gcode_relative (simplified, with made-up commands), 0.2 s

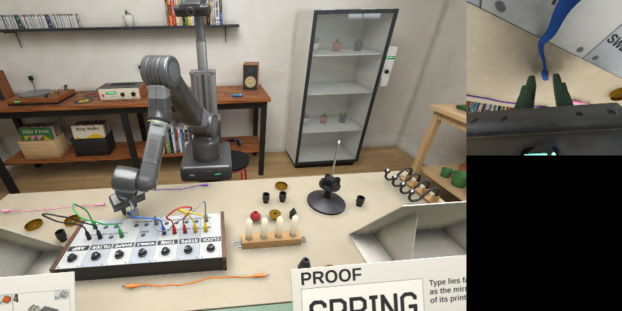R 432 -284 33, -37 -26 -89, 58 -81 0, 26. Base. Camera 1167 92 668, -87 4 -49, 5 100 -2

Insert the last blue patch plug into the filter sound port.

G91 G1 X-3.0 Y-1.3 Z-10.4
